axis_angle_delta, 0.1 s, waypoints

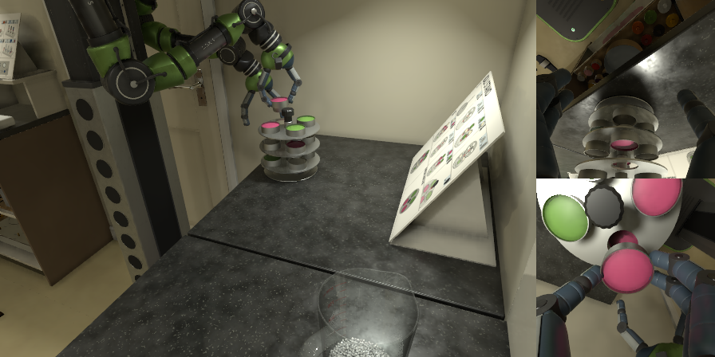R 348 154 1061, 0 0 -100, -85 -52 0, 44, tips 0 -30 145, 12 31 146, -12 31 146. L 249 241 968, 18 -19 -97, 71 70 0, 109, tips 0 64 146, 12 -62 147, -12 -63 147. Base. Camera 771 -762 1353, -41 78 -48, 90 43 -7

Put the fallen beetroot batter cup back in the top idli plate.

right position: 0.2 0.0 -1.6; rotation: 0.78 -0.60 -0.17 0.1; gripper: 3.0; thumb: 0.0 1.2 -0.3; index: 0.0 -1.1 -0.2; middle: 0.0 -1.1 -0.2
left position: 0.0 0.0 0.0; rotation: 0.03 -0.52 0.85 0.5; thumb: 0.0 -0.1 0.0; index: 0.0 0.0 0.0; middle: 0.0 0.0 0.0
base: 0.0 0.0 0.0
